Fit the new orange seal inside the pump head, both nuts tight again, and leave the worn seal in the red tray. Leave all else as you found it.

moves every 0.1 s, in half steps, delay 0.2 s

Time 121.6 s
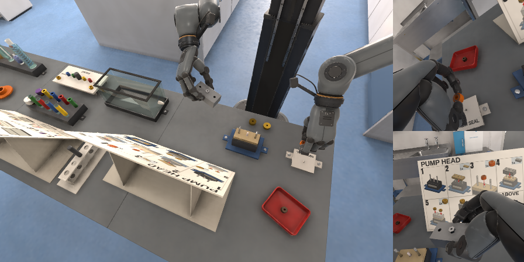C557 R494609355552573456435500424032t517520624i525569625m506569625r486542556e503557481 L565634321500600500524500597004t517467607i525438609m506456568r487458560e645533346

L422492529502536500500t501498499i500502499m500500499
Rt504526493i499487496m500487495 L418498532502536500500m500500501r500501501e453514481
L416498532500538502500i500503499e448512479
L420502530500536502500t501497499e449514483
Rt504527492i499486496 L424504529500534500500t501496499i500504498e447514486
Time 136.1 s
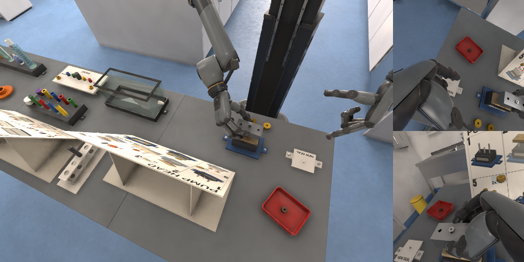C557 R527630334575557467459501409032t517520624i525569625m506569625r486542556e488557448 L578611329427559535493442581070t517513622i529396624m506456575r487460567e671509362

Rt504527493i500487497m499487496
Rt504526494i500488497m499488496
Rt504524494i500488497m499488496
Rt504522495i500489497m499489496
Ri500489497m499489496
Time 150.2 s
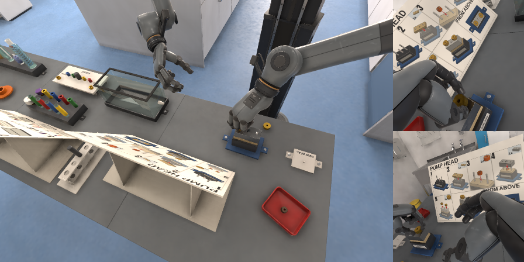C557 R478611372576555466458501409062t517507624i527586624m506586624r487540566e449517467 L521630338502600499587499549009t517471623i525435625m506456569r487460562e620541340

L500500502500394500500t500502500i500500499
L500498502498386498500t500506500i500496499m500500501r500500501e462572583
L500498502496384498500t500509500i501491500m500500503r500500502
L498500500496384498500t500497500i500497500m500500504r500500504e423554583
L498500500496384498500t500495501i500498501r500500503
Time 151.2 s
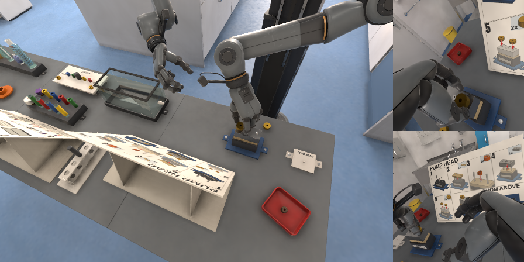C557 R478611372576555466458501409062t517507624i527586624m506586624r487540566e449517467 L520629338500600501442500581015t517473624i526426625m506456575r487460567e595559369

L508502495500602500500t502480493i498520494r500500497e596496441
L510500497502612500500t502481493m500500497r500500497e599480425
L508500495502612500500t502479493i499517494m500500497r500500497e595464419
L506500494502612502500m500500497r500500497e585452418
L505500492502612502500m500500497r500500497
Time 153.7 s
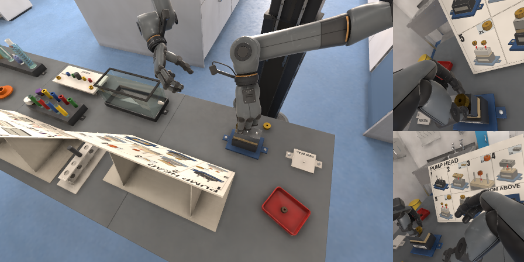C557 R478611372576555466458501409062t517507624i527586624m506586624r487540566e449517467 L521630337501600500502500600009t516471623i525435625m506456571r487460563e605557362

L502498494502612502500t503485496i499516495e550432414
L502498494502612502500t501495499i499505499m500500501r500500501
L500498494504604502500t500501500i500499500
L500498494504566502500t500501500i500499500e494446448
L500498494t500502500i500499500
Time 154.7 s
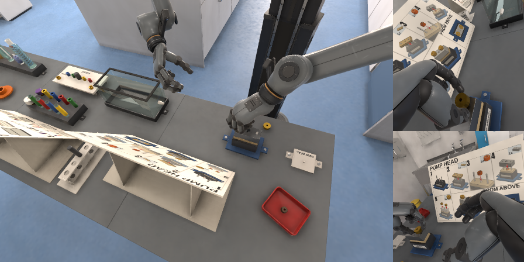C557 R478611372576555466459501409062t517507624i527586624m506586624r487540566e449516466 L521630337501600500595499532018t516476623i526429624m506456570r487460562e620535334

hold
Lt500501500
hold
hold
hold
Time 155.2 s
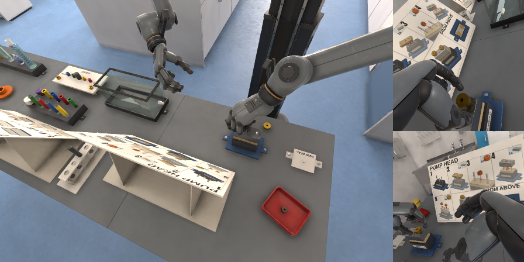C557 R478611372576555466459502409062t517507624i527586624m506586624r487540566e449516466 L521630336501600501595499532025t517482624i526425625m506456575r487460566e620535334

L500502502498456500500
L500502504498408498500e503568568
L503500508498388498500
L500498504496388498500
L500500504496386498500e442564584
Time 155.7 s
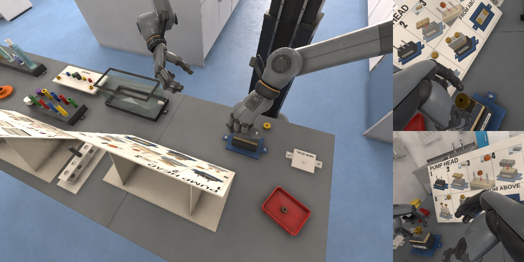C557 R478611372576555466458502409062t517507624i527586624m506586624r487540566e449516467 L521630337501600501566498575025t517482624i526425625m506456575r487460566e620546346

L498500504496386498500t500497500i500504500
L498500502496388498500t500491500i499509500
L500500504498388496500t500494500e399524573
L498498504498386496500t500493499i499508498m500500499
L498498506498402496500t500499500i500503500m500500501
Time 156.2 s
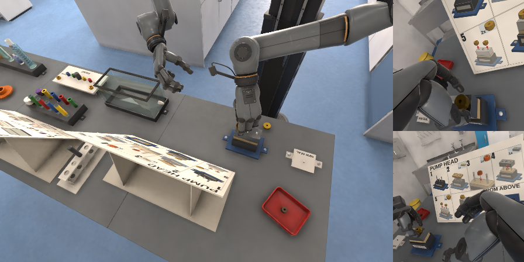C557 R478611372576555466458502409062t517507624i527586624m506586624r487540566e449517467 L520630337500600501468499595015t517476624i525432625m506456575r487460566e600559367

L500500504498480498500t500496500i500504500m500500501
L502502500500562500500i500499500e558502468
L506502498502604500500t500498500i500503499
L506500500502612502500t501492498i499511497m500500498r500500499e599484429
L506500498502612502500t501483495i498519494m500500497r500500497
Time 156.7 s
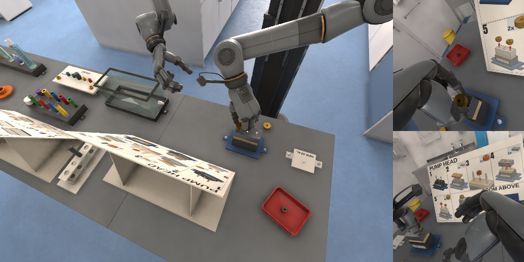C557 R477611372576555466458502409062t517507624i527586624m506586624r487540566e449517467 L520630337501600500461500592011t517472624i525433625m506456575r487460566e595559370

L502500496502612502500t502477492i498523491m500500497e585454418
L500500496502612500500m500500497r500500497
L502500496502614502500t502483495i499517494e552432414
L504498494504614502500t502494499i500505499m500500501r500500501
L503498492504596502500t502501500i500499500
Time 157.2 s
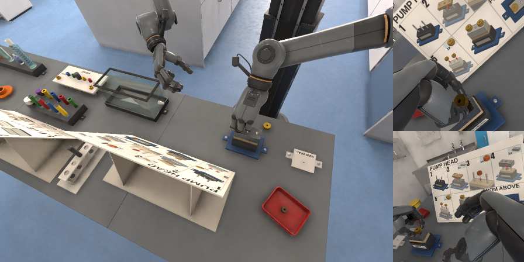C557 R478611372576555466458501409062t517507624i527586624m506586624r487540566e449516467 L520630338502600500560499580009t516471623i525437624m506456571r487460563e617550350

L502500494502518502500t501502500i500499500e503484484
L500500496500436500500t499502500i500499500
L500498502498396500500t499502500i500498500
L500498506498388500500t500505500i500495500m500500501e462570585
L500498504498388498500t501509500i501492500r500500502
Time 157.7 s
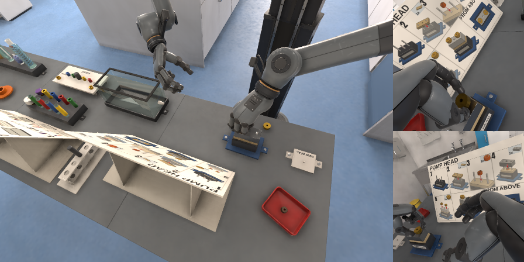C557 R478611372576555466459502409062t517507624i527586624m506586624r487540566e449517467 L521630337501600501565499576014t517475624i525433625m506456573r487460564e620547347

L498500500496386498500t500496500i500504500m500500502r500500503
L496500502496386496500i500506500e405538579
L496500504498386496500t500493500r500500501
L496498502498388498500t500495500i500505500
L498498504498402498500t501495499i500506499
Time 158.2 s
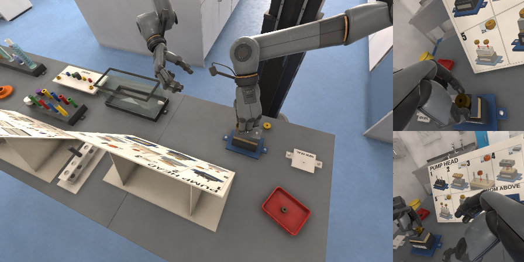C557 R478611372576555466458502409062t517507624i527586624m506586624r487540566e449517467 L520630337501600501467499595013t516474624i525434625m506456575r487460567e600559367

L500498502498480498500t501487496i499514495m500500497r500500497e474498508
L500500500500562498500t502480493i498522491
L504500500500604500500t502480493i498524490m500500497r500500497e596498443
L506500500502612502500t503479493m500500497r500500497
L506500498502614502500m500500497r500500497
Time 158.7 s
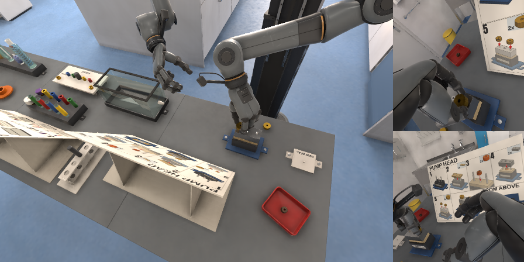C557 R478611372576555466458502409062t517507624i527586624m506586624r487540566e449517467 L520630337501600500470500596008t516471623i525437625m506456572r487460564e600559367

L504500496502612500500m500500497r500500497e587454418
L504500496502612500500m500500497r500500497
L504500494504612502500t503484495i499517494e554432412
L503500492504612502500t501494499i499506499m500500501r500500501
L503498490502598502500t501500500i500499500m500500502r500500502
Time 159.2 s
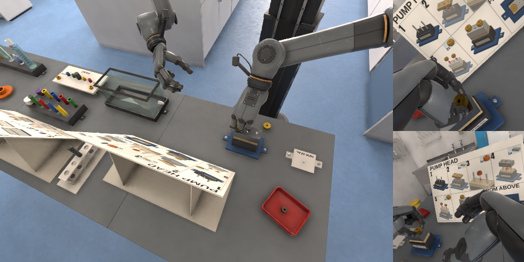C557 R478611372576555466458501409062t517507624i527586624m506586624r487540566e449516467 L520630338502600500560499580008t515471623i525437625m506456567r487460559e617550351

L501498492502520502500t500501500i500499500e503482482
L502500496500436500500t499502500i500499500e497540544
L500500502498396500500t499502500i500499500
L500498504498388500500t500505500i500496500m500500501r500500501e460570585
L498498502498386498500t501508500i501491499m500500503r500500503
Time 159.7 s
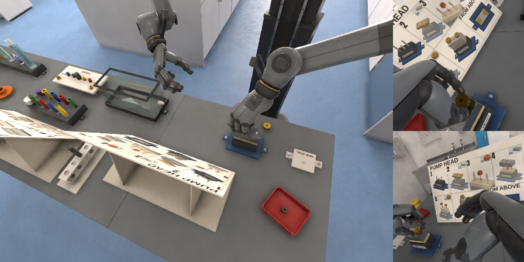C557 R478611372576555466459502409062t517507624i527586624m506586624r487540566e449517467 L521630337501600501573499568013t516473623i525433625m506456569r487460561e621543342

L498500500496386498500t501496500i500501499m500500506r500500505
L496500502496386498500t501494500i500501500e405538579
L496500504496386496500i500499500
L494498502498386496500t500496500r500500501
L496498502498402498500t501495499i500505499m500500499
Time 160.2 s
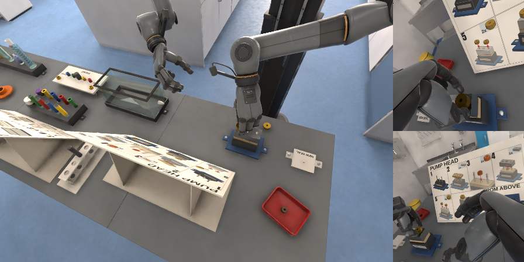C557 R478611372576555466459502409062t517507624i527586624m506586624r487540566e449517467 L521630337500600501478499597014t516474623i526430625m506456575r487460566e605558365

L498498502498480498500t502488497i499515497m500500497r500500498e478498505
L502500498500564500500t502481494i498521494r500500497
L506500496502604500500t502481493i498520493m500500497r500500497
L506500496502612502500t503483495i499516495m500500497r500500497e602484433
L504500496502612502500t504480493i499517494m500500497r500500497
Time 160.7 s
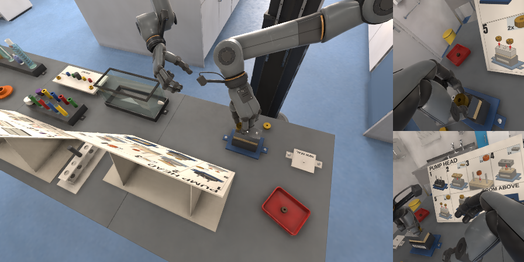C557 R478611372576555466458501409062t517507624i527586624m506586624r487540566e449517467 L520630338501600500471500596009t516470623i525434624m506456572r487460564e600559368

L502500494502612502500m500500497r500500497e586454416
L500500494502614502500m500500497r500500497
L499500492502614502500t502485495i499513496e552432412
L499500492504612502500t501495499i500504499m500500501r500500501e528426412
L499498492504596502500t501500500i500499500m500500502r500500502e509430423
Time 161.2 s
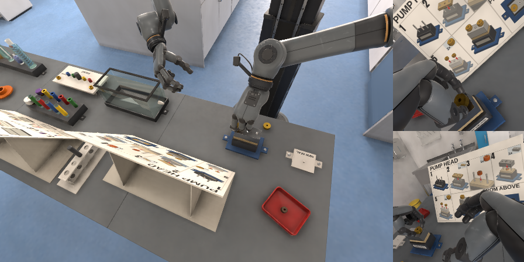C557 R478611372576555466458501409062t517507624i527586624m506586624r487540566e449516467 L521630338502600500568499573009t515470623i525435624m506456567r487460559e620547347

L500498494502520502500t500501500i500499500e505486484
L498500496500438500500t500502500i500499500
L498500504498396500500t500502500i500498500e481572581
L498498506498386500500t501507500i501494500m500500501r500500501
L496496504496386500500t501510500i501493500m500500503r500500503
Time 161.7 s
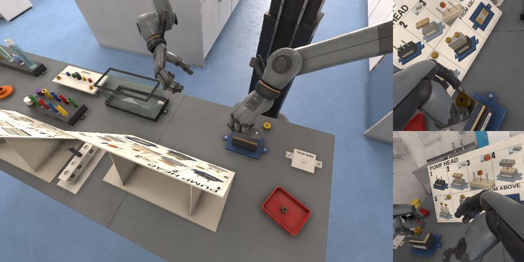C557 R478611372576555466459502409062t517507624i527586624m506586624r487540566e449517467 L521630336502600501573498568013t516473623i525432624m506456569r487460561e622544343

L498500502496386498500t501498501i500501501m500500506r500500506e419550584
L496500502498386496500i499509501
L496498502498386496500t500494500i499510500
L496498502498386498500t500494500i500505500e388506562
L496498504496402498500t500496499i500503499
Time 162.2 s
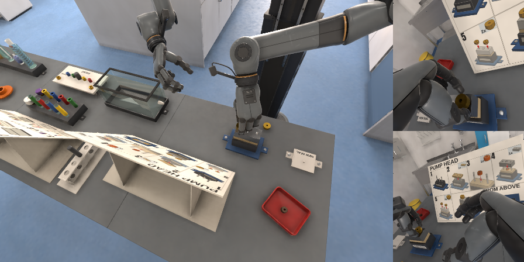C557 R478611372576555466458502409062t517507624i527586624m506586624r487540566e449517467 L521630337501600501478499598014t517475624i525433625m506456575r487460567e605558365

L498498504498480498500t502487496i499511496m500500497r500500497
L502500500500562498500t502480493i498520492e558504472
L504500498502604500500t502481494i498524491m500500497r500500497
L506500498502612502500t503481494m500500497r500500497e604486433
L506500498502612502500t503480493i498520492m500500497r500500497
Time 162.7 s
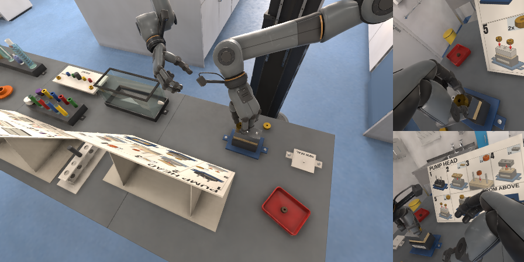C557 R477611372576555466458502409062t517507624i527586624m506586624r487540566e449517467 L520630337502600500461501592008t516470623i525436624m506456572r487460564e594559372

L504500498502614500500t503479493m500500497r500500497e589456418
L504500496502614500500m500500497r500500497
L504500494504614502500t503484495i499515494e556432410
L503500492504614502500t501495499i499505499m500500501r500500501
L503498492504606502500t501500500i500499500m500500502r500500502
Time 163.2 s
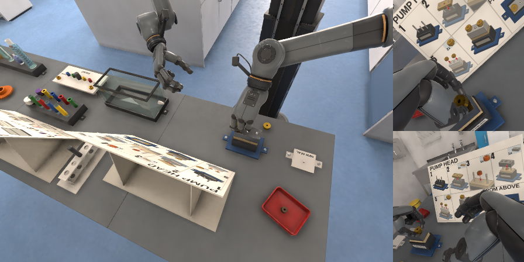C557 R478611372576555466458501409062t517507624i527586624m506586624r487540566e449516467 L520630338502600500560499580008t516471623i525437624m506456568r487460560e618551352

L501498492502566502500t500501500i500499500
Lt499502500i500499500
Lt499502500i500499500
Lt500506500i501495500m500500501r500500501
Lt500508500i501491500m500500503r500500503
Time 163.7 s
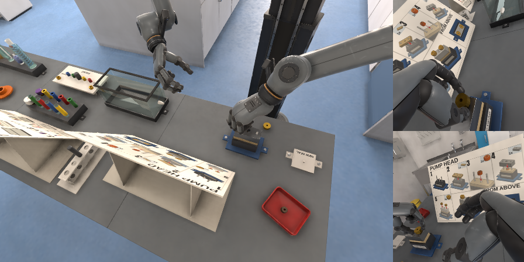C557 R478611372576555466459502409062t517507624i527586624m506586624r487540566e449517467 L521630337501600500595499532013t516474623i525433625m506456569r487459561e622537337

L500500498500502500500i501493500m500500504r500500504
Lm500500504
Lt501502500r500500502
L500500502500474500500e503516516
L500500504500430500500r500500501
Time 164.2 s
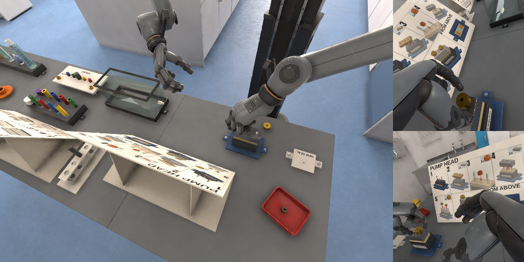C557 R478611372576555466459502409062t517507624i527586624m506586624r487540566e449517467 L521630336501600500595499531025t516482623i526425625m506456574r487460566e621537336

L500500506498400500500
L502500504496390498500e472574588
L502500504496386498500
L500500504496386498500e428554585
L498500504498386498500t500495500i500505500
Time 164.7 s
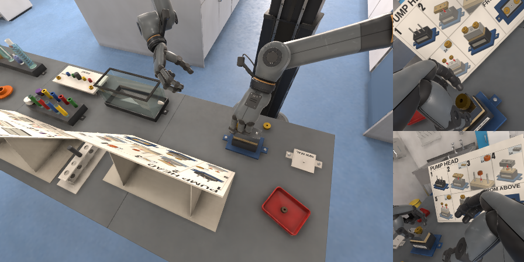C557 R478611372576555466458501409062t517507624i527586624m506586624r487540566e449517467 L521630337501600501549499587026t517482623i526425625m506456574r487460566e620550351

L498500504498386498500t500489500i499511500
L498500504498386496500t500489500i499511500e390512566
L498500504498388496500t500498500i500502500
L498498504498438496500t501492498i500507497m500501498r500500498
L502500502498524498500t502484495i499515494m500500497r500500497
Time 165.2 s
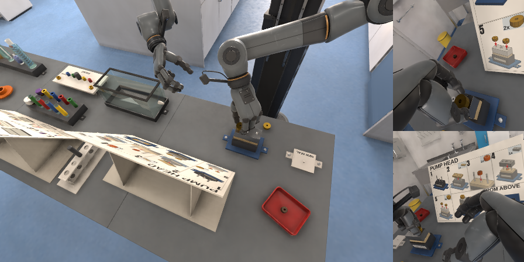C557 R478611372576555466458501409062t517507624i527586624m506586624r487540566e449517467 L520630337500600501440499580013t517474624i525434625m506456574r487460566e591559374

L504500498500588500500t502480494i498521492m500500497r500500497e585506458
L508500499502610500500m500500497r500500497
L508500497502614500500t502480494i498518494m500500497r500500497e605480427
L506500498502614502500m500500497r500500497e597464419
L506500496502614502500t502479493m500500497r500500497
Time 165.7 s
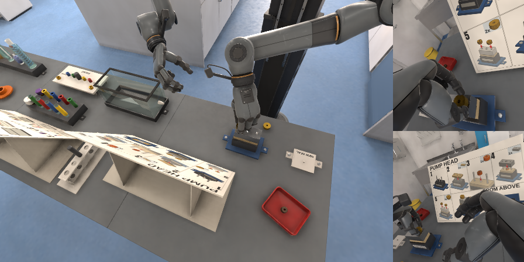C557 R478611372576555466458501409062t517507624i527586624m506586624r487540566e449517467 L520630337501600500501500600008t517471623i525437624m506456570r487459562e607558364

L506502494502612500500m500500497e568440413
L505502492502612500500t501489497i499509497m500500499
L505500490504612502500t501500500i500500499m500500502r500500502e522420408
Lt500501500i500499500r500500502e508450447
L503500492502474500500t499502500i500499500
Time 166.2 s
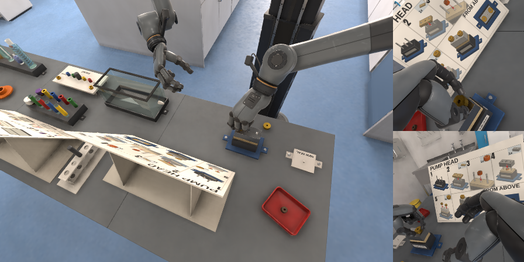C557 R478611373576555466458501409062t517507624i527586624m506586624r487540566e449517467 L520630338501600500587499549010t518472623i525436624m506456567r487460559e622542341

L502502500500412500500t499501500i500499500e493562571
L502498506498390500500t500501500i500499500
L500498506496386498500t500508500i501491500m500500502r500500502e446564588
L498500504496386498500t500509500i501489500m500500504r500500504
L496500502496386498500t500495500i500497500m500500506r500500505
